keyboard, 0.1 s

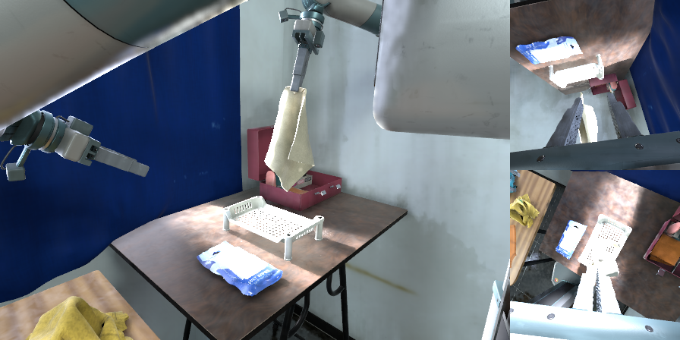R 118 10 914, -21 96 -17, 40 25 88, 6. L -263 177 654, 56 51 66, -73 -8 68, 46. Base. Camera 461, 0 27 96, 100 -1 0

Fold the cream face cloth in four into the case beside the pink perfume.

R> a9 s3 i1 q4 j1 L> d1 f1 w2
